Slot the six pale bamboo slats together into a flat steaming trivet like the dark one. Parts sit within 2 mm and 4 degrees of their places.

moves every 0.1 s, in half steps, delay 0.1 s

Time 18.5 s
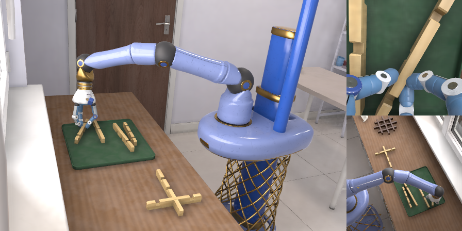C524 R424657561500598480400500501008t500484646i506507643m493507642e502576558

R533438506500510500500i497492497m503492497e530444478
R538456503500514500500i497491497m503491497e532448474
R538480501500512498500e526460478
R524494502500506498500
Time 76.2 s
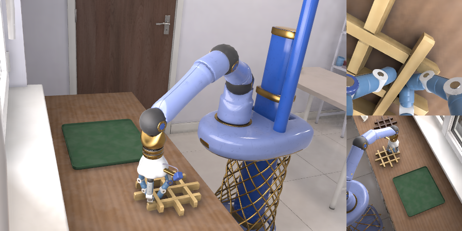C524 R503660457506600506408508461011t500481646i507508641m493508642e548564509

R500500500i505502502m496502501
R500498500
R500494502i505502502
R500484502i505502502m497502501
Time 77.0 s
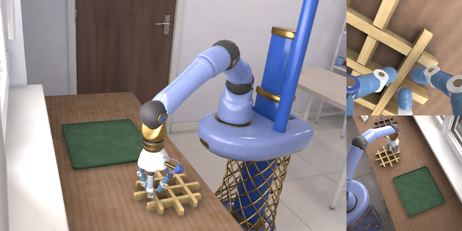C524 R503655457506600505408508461021t500482646i516510646m485510646e548561510

R495496520496500506500t500503501m502498501
R494502523494498506500t500504500i496498500m504497500
R492504523494498506500t500505500i496498500m505497500
R495508514t500505500i496498500m505498500
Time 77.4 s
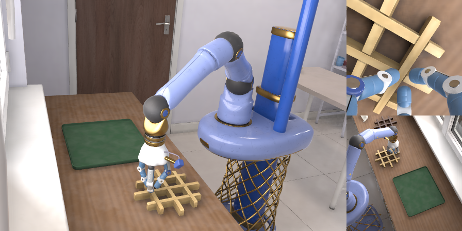C524 R501654462501600501408502460014t500485646i513507646m487507647e550555513

R498514506500500502500t500505500i496498500m505498500
R500518502t500505500i496497500m505497500
R500514500t500505500i496497500m505497500
R500508500t500505500i496497500m505497500
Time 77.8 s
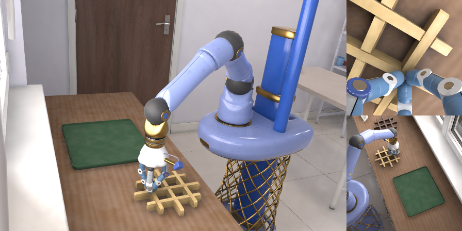C524 R501657463500600500408500460002t500492647i509505647m493504647e551554513

Rt500502500i495498500
Rt500505497i494497496m506496496
Rt500506496i493496495m507496495
R502506500t500509496i491495495m510494495
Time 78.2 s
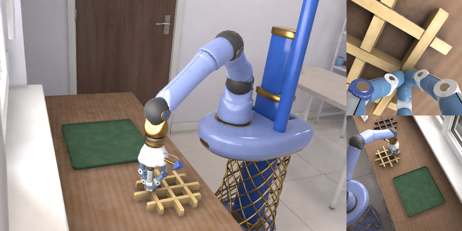C524 R501657463499600500408500460000t500492647i507504647m494504647e551554513

R500488498t500505498i494497497m506496497
R502466496t500501499i498499499m501499499
R510438497t500492499i506504499m493504499
R524424496t500499499i501501499m498501499
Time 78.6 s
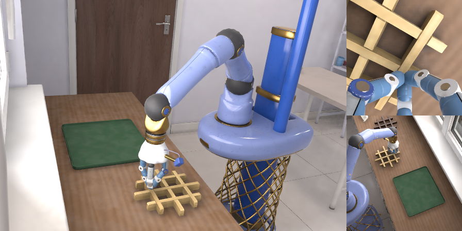C524 R501653463500600500408500460000t500493647i507504647m494504647e551553514

R546426493t500494500i505503500m495503500
R567438487500500500500t500497500
R579450482t500491500i507504500m492504500
R581458482t500498500i502501500m498501500
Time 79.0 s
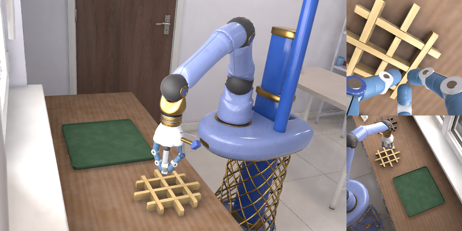C524 R513637461499600500408499460011t500486646i512507646m489507647e559544519

R577462482t500494500i506503500m494503500
R571464483t500498500i503502500m497502500
R555474486t500492500i507504500m493504500e533490506
R535484489t500488500i510506500m489506500
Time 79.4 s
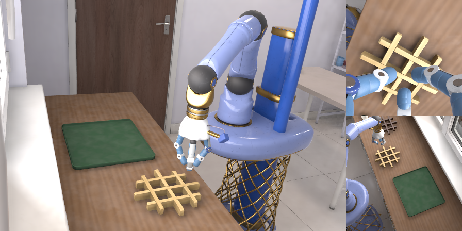C524 R529628457499600500408499460023t500481646i517510646m483510646e568539522

R518490495t500484500i514508500m486508500
Rt500482500i516509500m484509500
Rt500482500i517510500m483510500
Rt500485500i514508500m486508500
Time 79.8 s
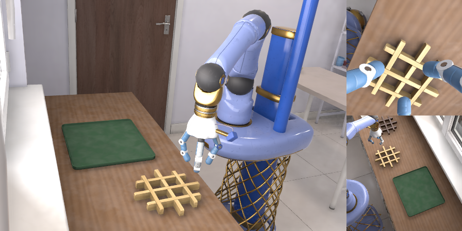C524 R532627456500600500408500460058t500462647i531518646m468518647e571538522

hold
hold
hold
hold
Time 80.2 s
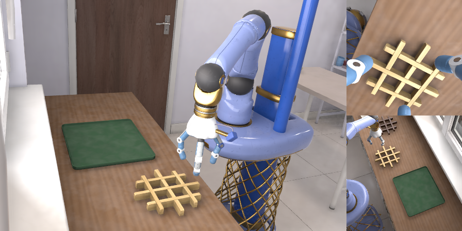C524 R532627456500600500408500460083t500450647i542524646m457524647e571538522

hold
hold
hold
hold
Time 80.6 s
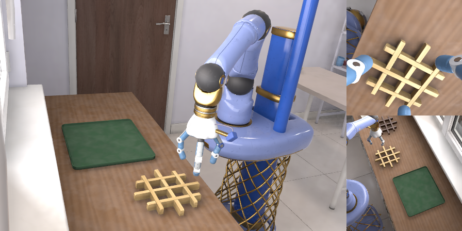C524 R532627456500600500408500460083t500450647i543525646m457525647e571538522

hold
hold
hold
hold
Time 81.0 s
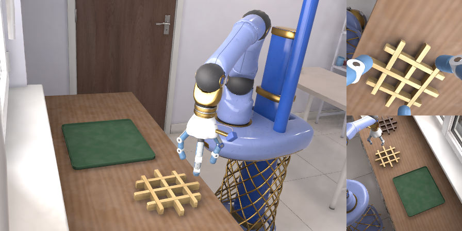C524 R532627456500600500408500460083t500450647i543525646m457525647e571538522

done
